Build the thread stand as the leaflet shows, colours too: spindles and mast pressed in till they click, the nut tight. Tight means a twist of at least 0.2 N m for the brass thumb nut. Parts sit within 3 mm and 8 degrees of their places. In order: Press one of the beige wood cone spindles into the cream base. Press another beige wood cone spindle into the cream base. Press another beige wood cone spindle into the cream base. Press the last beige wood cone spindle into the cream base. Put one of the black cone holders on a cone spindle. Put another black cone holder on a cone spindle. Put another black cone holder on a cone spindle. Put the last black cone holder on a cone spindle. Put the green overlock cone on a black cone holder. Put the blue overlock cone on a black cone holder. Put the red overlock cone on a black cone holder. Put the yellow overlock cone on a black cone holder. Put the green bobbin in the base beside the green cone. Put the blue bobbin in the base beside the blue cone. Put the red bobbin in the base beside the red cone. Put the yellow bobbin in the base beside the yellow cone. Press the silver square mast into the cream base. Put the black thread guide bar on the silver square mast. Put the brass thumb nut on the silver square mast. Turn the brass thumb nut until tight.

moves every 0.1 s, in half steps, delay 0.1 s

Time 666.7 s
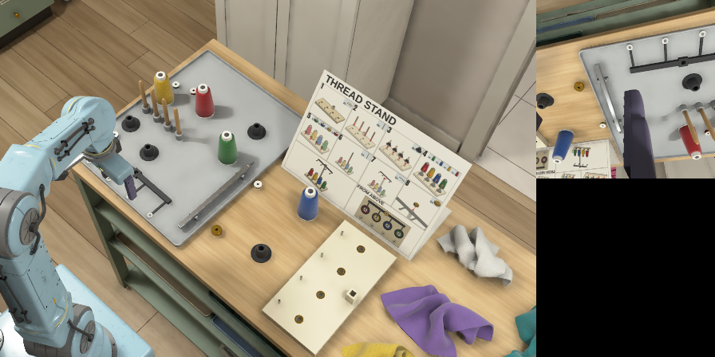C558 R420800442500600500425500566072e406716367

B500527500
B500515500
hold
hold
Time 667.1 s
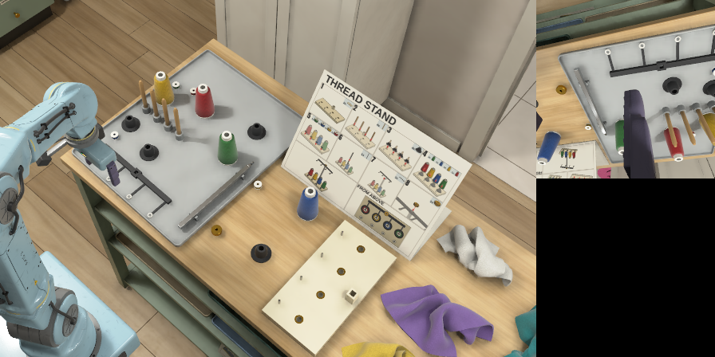C558 R412800449500600500425500566072e397716376

R510500515498508502460 B500500500
R518504536496516503460
R530516558496524503460
R538526569497530505461
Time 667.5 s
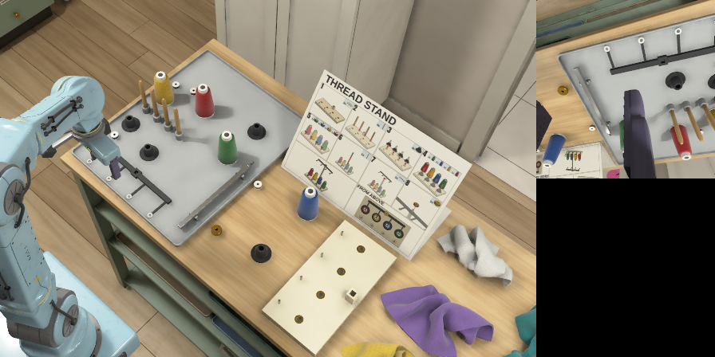C558 R415801454499600498430500572057e398717380

R542530574495534507500
R542530574495534507500
R542530574497534507500
R540532574497534507500
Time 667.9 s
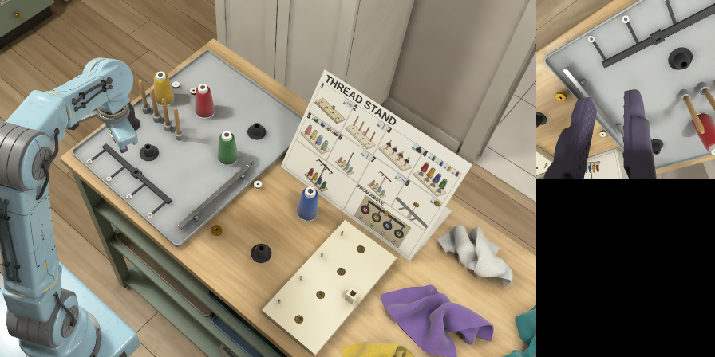C558 R425807470493600496451500587024e404721400

R540532574497534507500
R543532576499534508500
R543532576499534508500
R543530576499534506500
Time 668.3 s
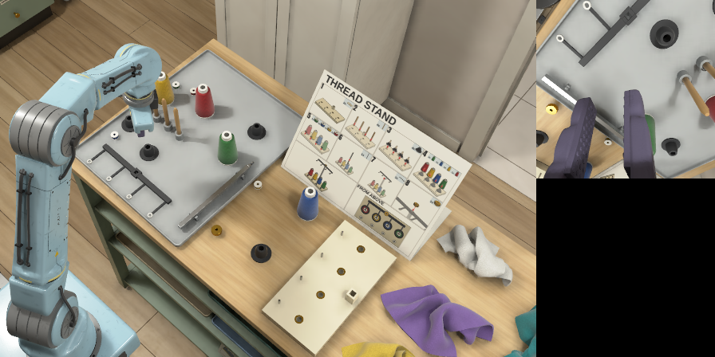C558 R434814487486599496475500597024e411730418

R541530578501534508500
R541532578501532508500
R541532576501532508500
R538532573501532508500
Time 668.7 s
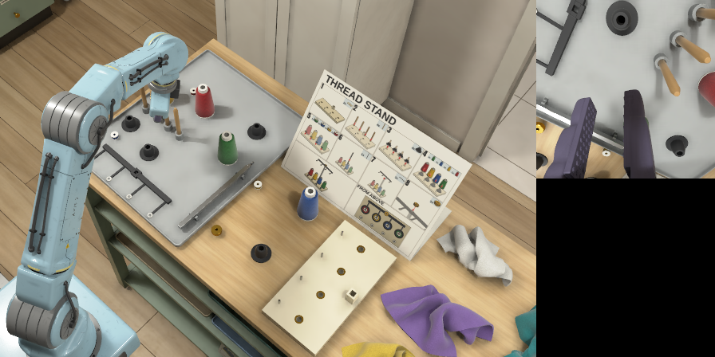C558 R443821504480598499500501600024e419743433

R534530561503528506500
R526530546503520504500
R512526526502512502500
R506524509
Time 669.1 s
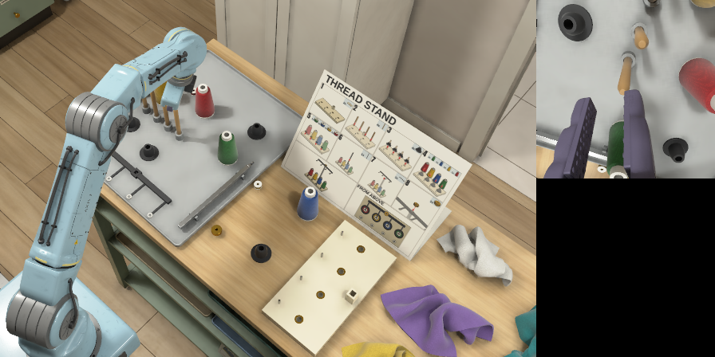C558 R449828516476597504519500598024e425756444

R500514500
R500504498500500500500
hold
hold
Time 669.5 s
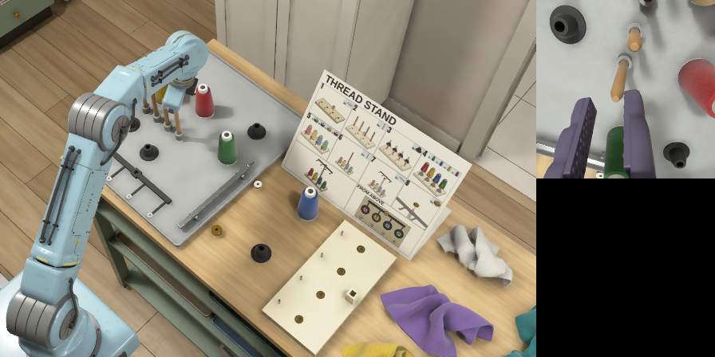C558 R449830517476597505520500598024e425757445

R502526500
R502550500
R500558498
R499552496
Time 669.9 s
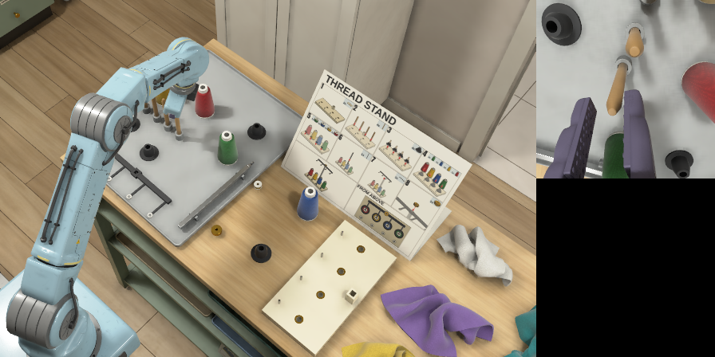C558 R450837517476597505520500598024e426759446

R499540496
R500528498
R500512498
hold
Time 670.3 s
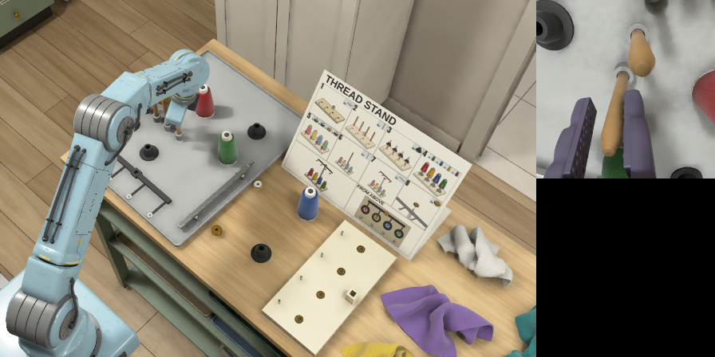C558 R449845516476597505520500598024e427762448

hold
hold
R500500500500500500476
hold
hold
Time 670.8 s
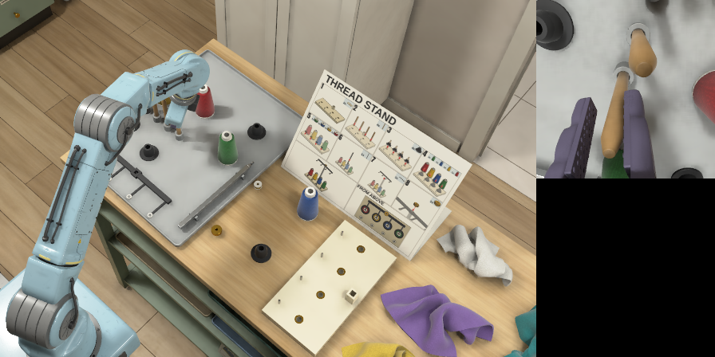C558 R450845516476597505520500598021e427762448

hold
hold
hold
R500490500
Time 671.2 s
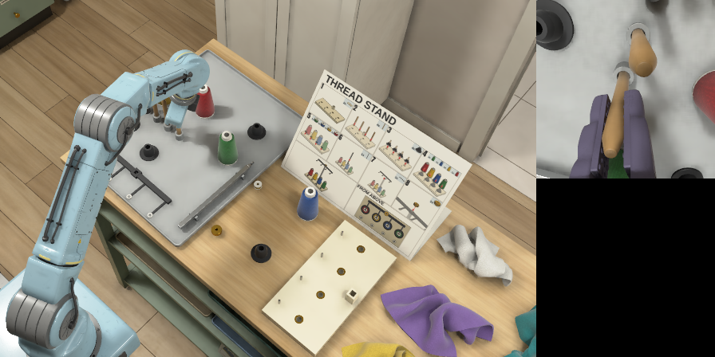C558 R450845516476597505520500598011e427762448

R498468500
R498458500
R500464500
R500478500
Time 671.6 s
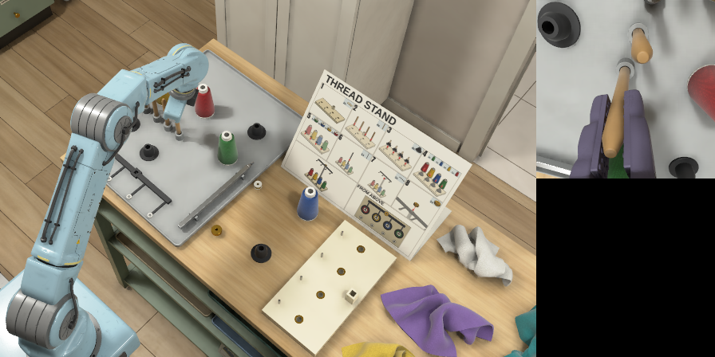C558 R449839516477597505520500598011e426760446

hold
hold
hold
R513494482
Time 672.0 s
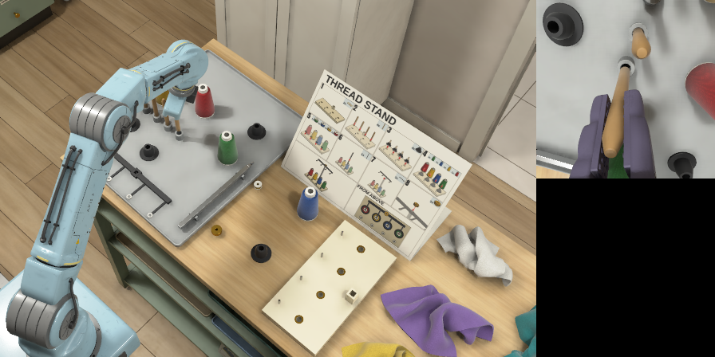C558 R449837516476597505520500598011e426758446

R525488457
R540488433
R547496417
R554498408
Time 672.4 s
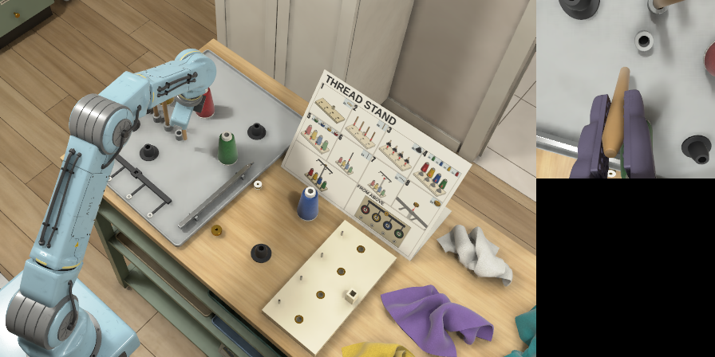C558 R456835505477597505520500598011e428753440

R556498406
R554498408
R552498410
R552496410
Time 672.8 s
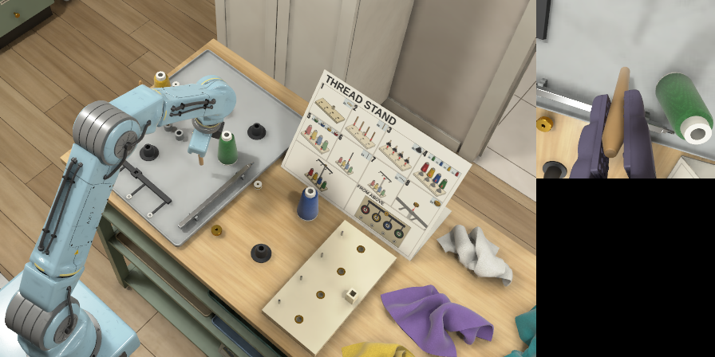C558 R468835485476597505520500598011e433745429

R554496408
R554498410
R555498412
R554498410
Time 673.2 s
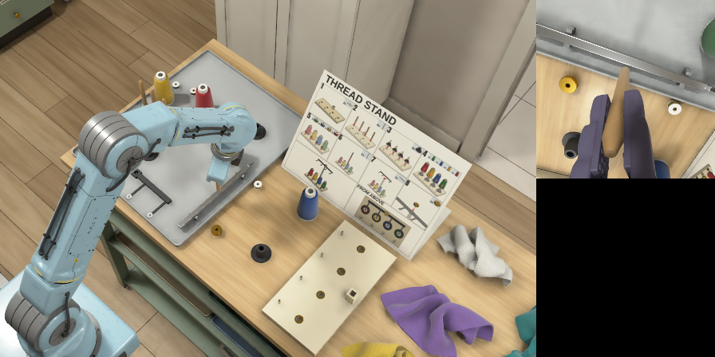C558 R480834464476597505520500598011e438741419

R554498408
R554498406
R550498411
R551500413
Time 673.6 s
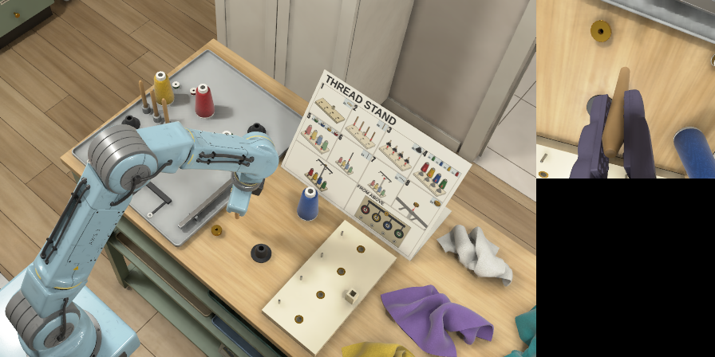C558 R492834444476597505520500598011e444739410

R554498410
R554498408
R554498408
R554498408
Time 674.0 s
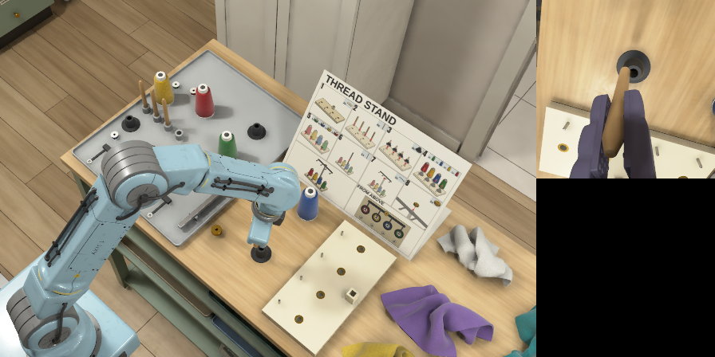C558 R504833424476597505520500598011e450739402

R554498408
R554498406
R554500410
R554506410
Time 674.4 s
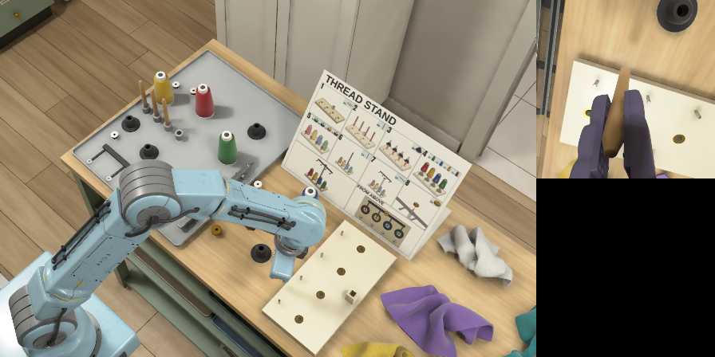C558 R516833404476597505520500598011e457741393

R553512412
R545518426
R535524442
R519526467
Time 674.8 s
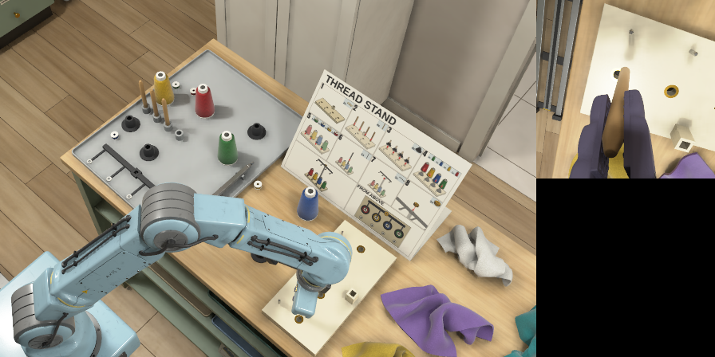C558 R526836387476597505520500598011e466747386

R506524487
R500514498
hold
hold
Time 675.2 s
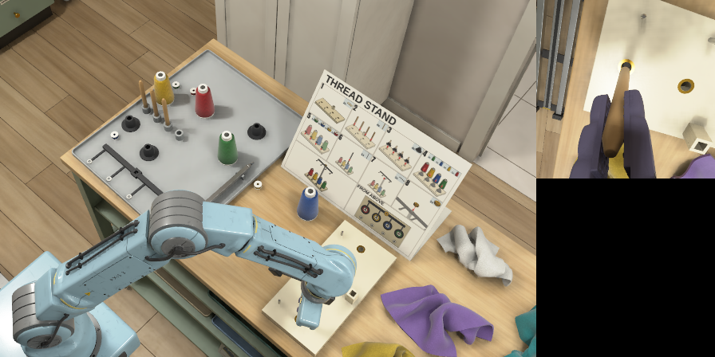C558 R528840383476597505520500598011e469750384

hold
R498508502
R499516504
R499520504
R498520502
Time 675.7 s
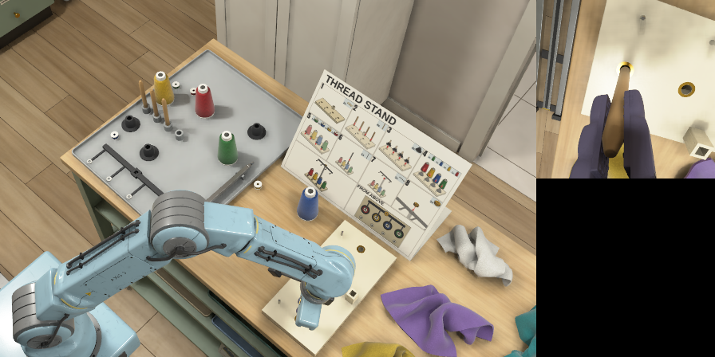C558 R528842384476597505520500598011e470750384

R500524500
R502520500
hold
R502512500
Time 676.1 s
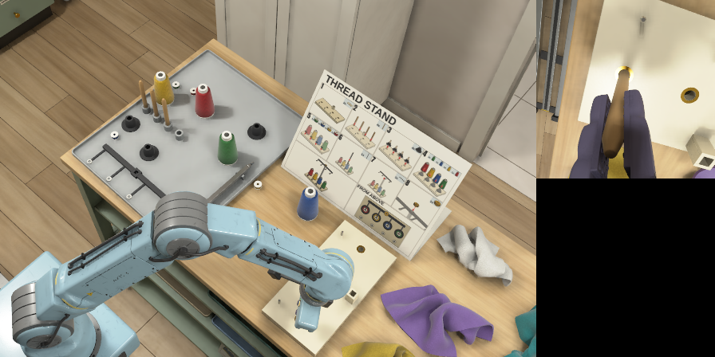C558 R528845384476597505520500598011e471752384

hold
hold
R500504500
R500500500
R500498500
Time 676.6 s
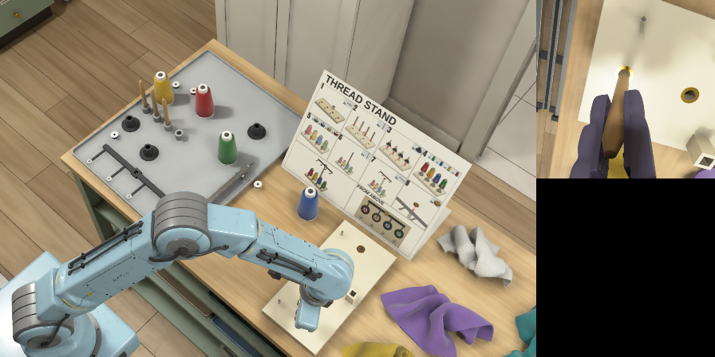C558 R528845384476597505520500598011e471752384

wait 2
R502498500500500500514
R502498500500500500513
R500500500
hold
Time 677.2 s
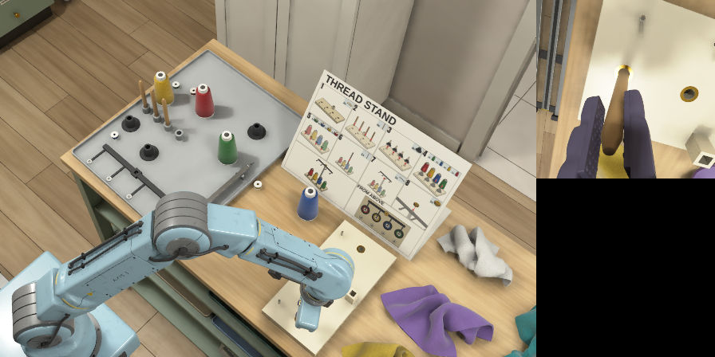C558 R528845384477597505520500598023e471752384

R500494502
R501480504
R501464504
R501448504
